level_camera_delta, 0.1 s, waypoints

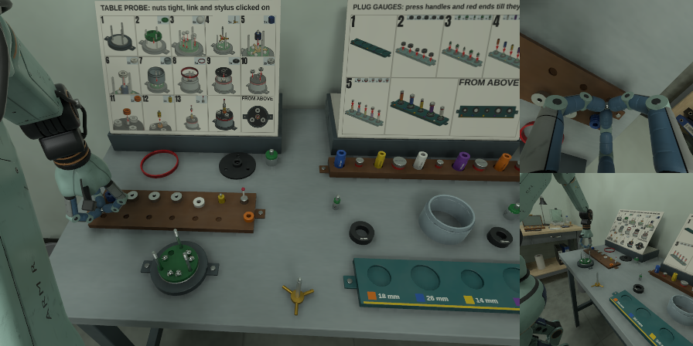R -340 551 427, -1 100 -1, -100 -1 3, 7, tips 0 -11 131, 10 6 131, -10 5 132. Base. Camera 1467, -2 72 69, 100 2 0

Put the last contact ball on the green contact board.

R552467468492517504493t500505497i492496494m508496494 B500500500
